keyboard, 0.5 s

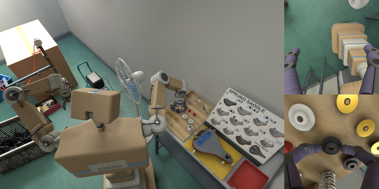R 219 1187 779, 0 100 0, -100 0 8, 34, tips 0 -26 130, 0 24 130. L -528 939 682, 0 100 0, 99 0 13, 126, tips 0 75 146, 0 -74 147. Base. Camera 1203, -5 77 63, 100 7 0

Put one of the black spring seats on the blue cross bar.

R> a1 r9 w1 x15 thumb 0 2 -1 index 0 -3 -1
